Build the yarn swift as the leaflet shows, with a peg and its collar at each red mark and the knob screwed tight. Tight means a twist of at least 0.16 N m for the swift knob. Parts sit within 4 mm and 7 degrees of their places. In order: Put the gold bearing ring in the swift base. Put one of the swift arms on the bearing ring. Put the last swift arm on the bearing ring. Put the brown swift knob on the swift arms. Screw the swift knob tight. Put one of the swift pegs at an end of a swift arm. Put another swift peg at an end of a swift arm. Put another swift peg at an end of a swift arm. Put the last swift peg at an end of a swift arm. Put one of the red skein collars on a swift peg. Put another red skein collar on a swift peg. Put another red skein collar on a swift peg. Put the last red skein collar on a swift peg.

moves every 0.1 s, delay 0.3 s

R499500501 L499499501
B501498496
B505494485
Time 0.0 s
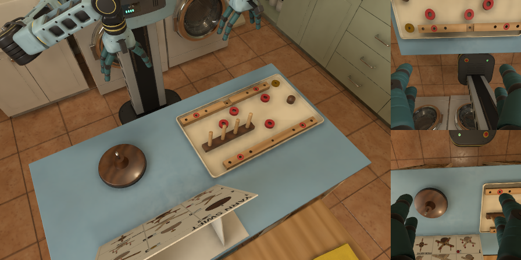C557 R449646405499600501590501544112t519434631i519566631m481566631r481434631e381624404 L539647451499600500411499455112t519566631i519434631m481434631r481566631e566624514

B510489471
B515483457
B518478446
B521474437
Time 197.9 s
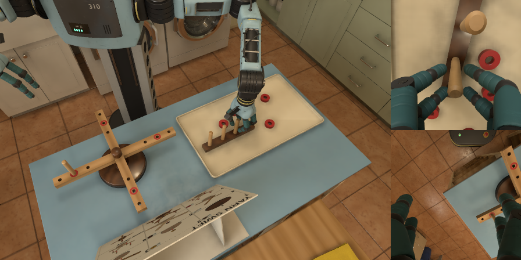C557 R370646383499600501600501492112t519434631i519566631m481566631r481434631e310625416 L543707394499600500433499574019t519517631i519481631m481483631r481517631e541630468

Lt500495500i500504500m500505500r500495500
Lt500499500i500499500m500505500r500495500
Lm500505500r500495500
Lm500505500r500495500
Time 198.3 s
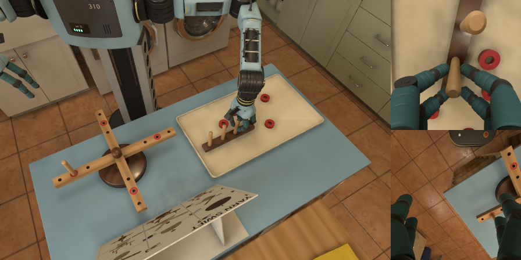C557 R370646383499600501600501492112t519434631i519566631m481566631r481434631e310625416 L543707394499600500433499574011t519512632i519485631m481489631r481511631e541630468

Lt500495498i500507498m500505498r500495498
Lt500486494i500520492m500517491r500483491
Lt500479489i500531483m500527481r500473481
Lt500478487i500533480m500530478r500470478
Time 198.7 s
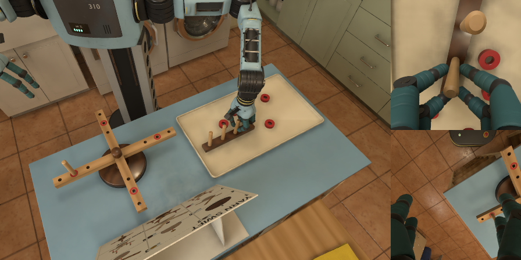C557 R370646383499600501600501492112t519434631i519566631m481566631r481434631e310625416 L543707394499600500433499574012t519511631i519484631m481493631r481507631e541630468

Li500533480r500471479
Lt500479488
hold
Lt500480489
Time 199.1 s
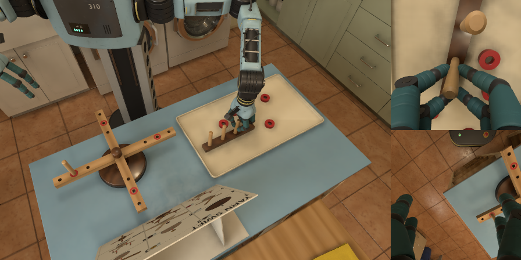C557 R370646383499600501600501492112t519434631i519566631m481566631r481434631e310625416 L543707394499600500433499574007t519509630i519485631m481495630r481505630e541630468

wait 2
L499498502
L499496502
L499493502
L499490502
L499488501
L499486500
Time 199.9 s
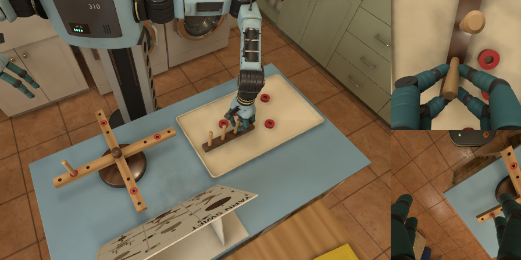C557 R370646383499600501600501492112t519434631i519566631m481566631r481434631e310625416 L543706394499600500433499574007t519509630i519485631m481495630r481505630e541630468

L499486500
L499487501
L499489501
L499492501
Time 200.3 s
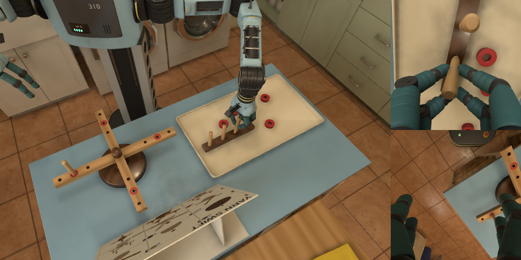C557 R370646383499600501600501492112t519434631i519566631m481566631r481434631e310625416 L543703394499600500433499574007t519509630i519485631m481495630r481505630e541630469

L499495501
L499497501
hold
hold
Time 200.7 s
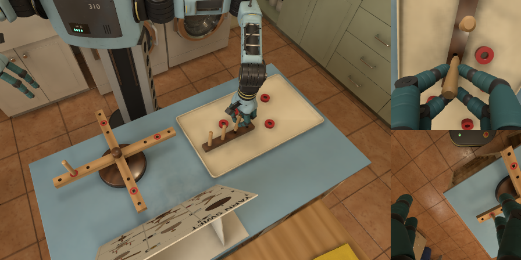C557 R370646383499600501600501492112t519434631i519566631m481566631r481434631e310625416 L543700394499600500433499574007t519509630i519485631m481495630r481505630e541629470

L499495501
L499490502
L499483502499500499500i500534480
L499477503
L498469502498500498500e500501507
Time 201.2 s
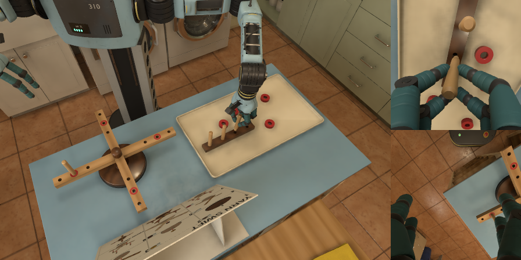C557 R370646383499600501600501492112t519434631i519566631m481566631r481434631e310625416 L543699394499600500433499574007t519509630i519485631m481495630r481505630e541629470

L497463502498500498500e499502507
L494462499497500498500e499503503
L489464496498499498500
L482468489
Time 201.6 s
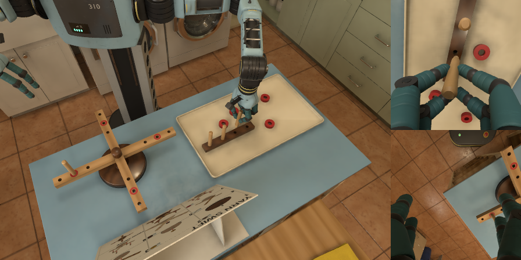C557 R370646383499600501600501492112t519434631i519566631m481566631r481434631e310625416 L543693395500600499433501574007t519509630i519485631m481495630r481505630e541629472

L475473482499500499500
L466480474
L459486469
L454490467
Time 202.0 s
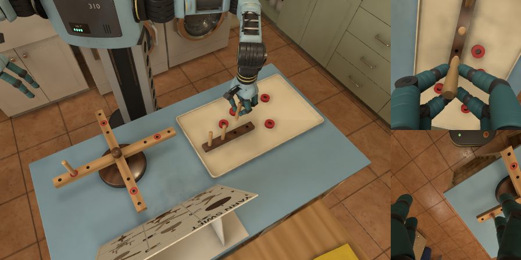C557 R370646383499600501600501492112t519434631i519566631m481566631r481434631e310624416 L540682393503600496433504574007t519509630i519485631m481495630r481505630e541630472

L452493466
L452495466
L451497466
L451499466t500481490i500534479
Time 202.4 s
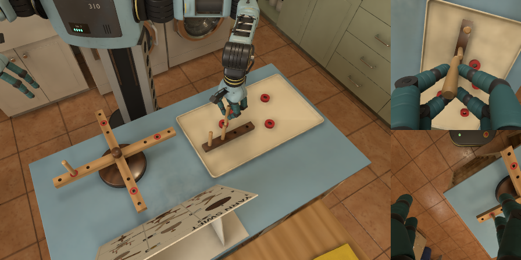C557 R370646383499600501600501492112t519434631i519566631m481566631r481434631e310624416 L527676383503600496433505574007t519509630i519485631m481495630r481505630e541629457

L452499465
L452499465
L451499465e479497451
L451499466e477495452
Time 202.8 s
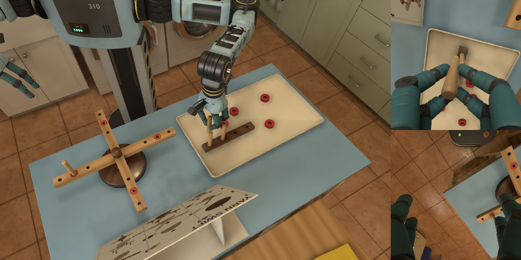C557 R370646383499600501600501492112t519434631i519566631m481566631r481434631e310624416 L512675371503600496433505574007t519509630i519485631m481495630r481505630e539629442

L452498466
L452497466
L452498466
L451498465
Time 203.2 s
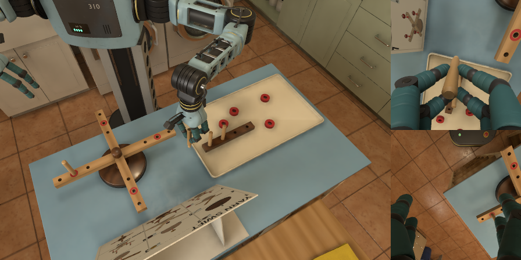C557 R370646383499600501600501492112t519434631i519566631m481566631r481434631e310624416 L498675361503600497433505574007t519509630i519486631m481495630r481505630e534628430

L451499465
L451500465
L453502466
L457504468
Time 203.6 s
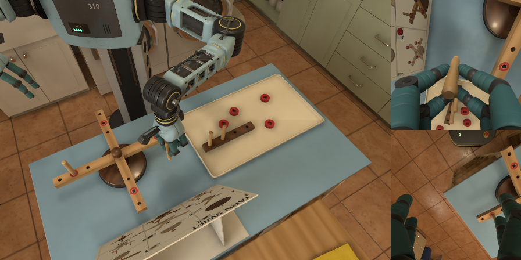C557 R370646383499600501600501492112t519434631i519566631m481566631r481434631e310624416 L483675350503600497433505574007t519509630i519486631m481495630r481505630e524627415

L462506471
L469509476
L476512481
L484514487
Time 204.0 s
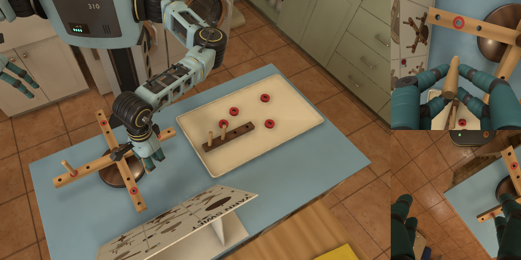C557 R369646383499600501600501492112t519434631i519566631m481566631r481434631e310624416 L467676337503600497433504574007t519509630i519486631m481495630r481505630e506627401

L490515492
L495514496e492503496
L498513499
L499510500
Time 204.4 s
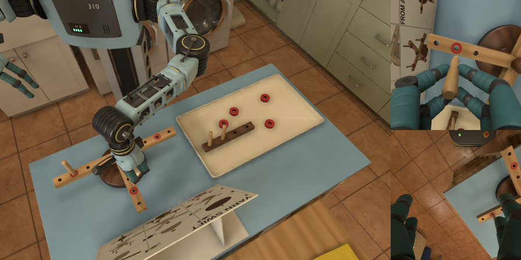C557 R369646383499600501600501492112t519434631i519566631m481566631r481434631e310624416 L459679331503600497433505574007t519509630i519486631m481495630r481505630e499628398

L500509501
L500507501
L501505501
Li500535478
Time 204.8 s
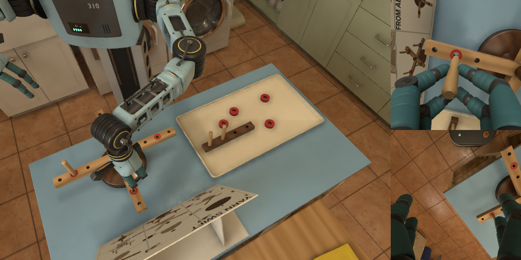C557 R369646383500600501600501492112t519434631i519566631m481566631r481434631e310624416 L458684330503600496433505574007t519509630i519486631m481495630r481505630e498630397

hold
hold
hold
hold
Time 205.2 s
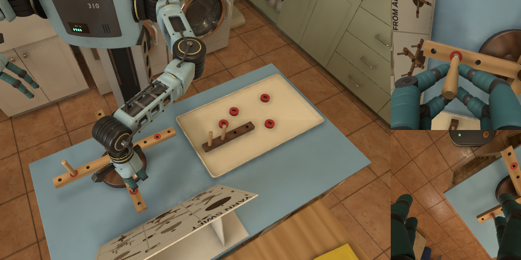C557 R369646383500600501600501492112t519434631i519566631m481566631r481434631e310624416 L458686330503600496433505574007t519509630i519486631m481495630r481505630e498630397

hold
hold
L501500502
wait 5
L500500501
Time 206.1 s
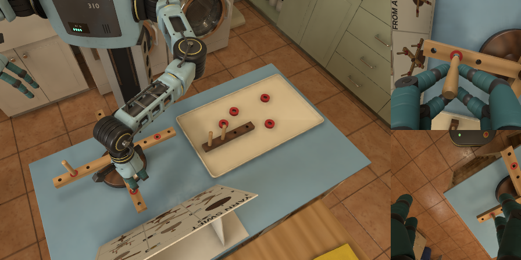C557 R369646383500600501600501492112t519434631i519566631m481566631r481434631e310624416 L458686330503600496433505574007t519509630i519486631m481495630r481505630e498631397

L500501501
L499503501
L500504501
L500504501
L500504501
L500503501
L500503501
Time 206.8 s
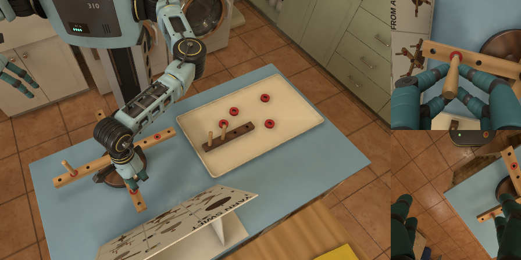C557 R369646383500600501600501492112t519434631i519566631m481566631r481434631e310624416 L458687330503600496433505574007t519509630i519486631m481495630r481505630e498631397

hold
hold
hold
hold
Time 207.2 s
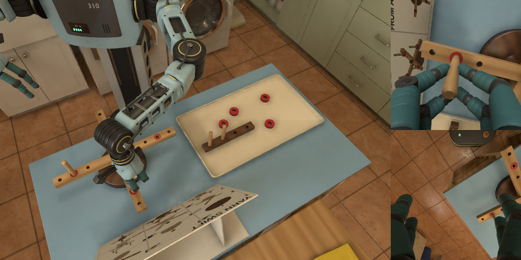C557 R369646383500600501600501492112t519434631i519566631m481566631r481434631e310624416 L458688330503600496433505574007t519509630i519486631m481495630r481505630e498632397

L500500501
L500501501
L500503502
L500504502t500481491i500535477
L500505502
L500505502
L500505502
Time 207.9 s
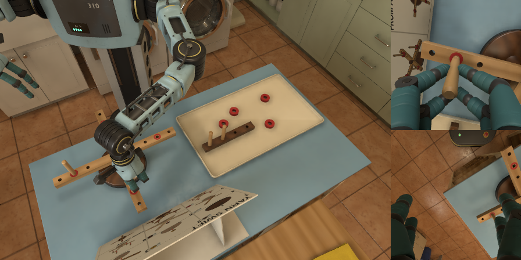C557 R369646383500600501600501492112t519434631i519566631m481566631r481434631e310624416 L458689330503600496433505574007t519509630i519486631m481495630r481505630e498632397

L500505501
L500505501
hold
hold
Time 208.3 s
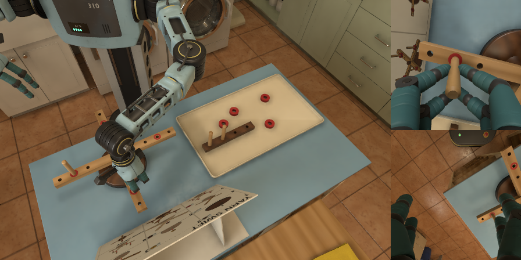C557 R369646383500600501600501492112t519434631i519566631m481566631r481434631e310624416 L458691330503600496433505574007t519510631i519487630m481495630r481505630e498633397

hold
L500499501
L500498501t500484493i500527485m500523486r500478486
Lt500495498i500510496m500508496r500492496
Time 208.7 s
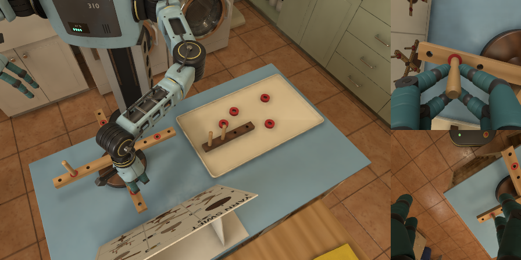C557 R369646383500600501600501492112t519434631i519566631m481566631r481434631e310624416 L458692330503600496433505574007t519510631i519487630m481495630r481505630e498633397

L500498501t500501500i500499500m500499500r500501500
Lt500503500i500497500m500497500r500503500
Lt500505500i500495500m500495500r500505500
Lt500512499i500488500m500486500r500513500
Lt500510500r500513501
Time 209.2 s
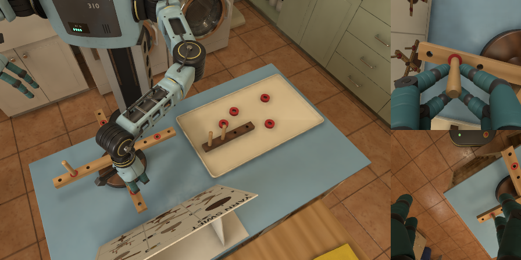C557 R369646383500600501600501492112t519434631i519566631m481566631r481434631e310624416 L458692330503600496433505574011t519512631i519484631m481493630r481507630e498633397

Lt500506500i500495501m500489501r500511501
Li500502500
hold
Lm500498500
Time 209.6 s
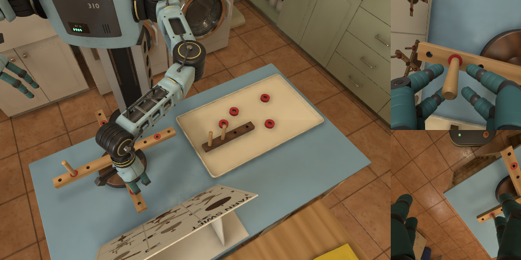C557 R369646383500600501600501492112t519434631i519566631m481566631r481434631e310624416 L458691330503600496433505574032t519522631i519474631m481481631r481519631e498633397

Li500501500
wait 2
L502498503
L505497506
L510495510
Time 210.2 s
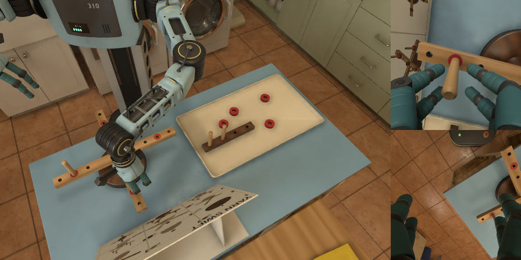C557 R369646383500600501600501492112t519434631i519566631m481566631r481434631e310624416 L458691330503600496433505574028t519522631i519478631m481478631r481521631e498633397

L514493514
L519491517
L523490520
L528490524501500500500
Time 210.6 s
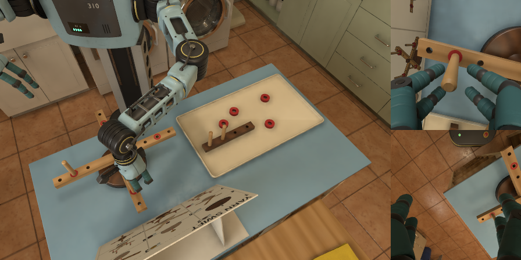C557 R369646383500600501600500492112t519434631i519566631m481566631r481434631e310624416 L460690332503600495433505574028t519522631i519478631m481478631r481521631e501633399

L532491528502500501500e533495521
L537492532e537495527
L541493535503500502500
L543492537
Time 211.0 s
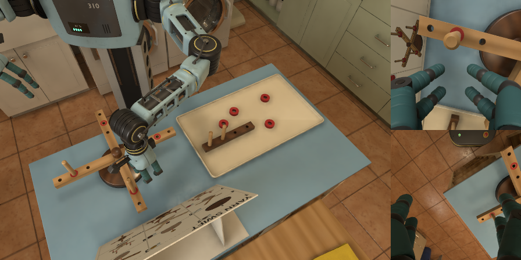C557 R369646383500600501600500492112t519434631i519566631m481566631r481434631e310624416 L467688338503600495433505574028t519522631i519478631m481478631r481522631e508632402

L543491538503500502500
L544493538
L545495538503500501500
L546499538503500501500
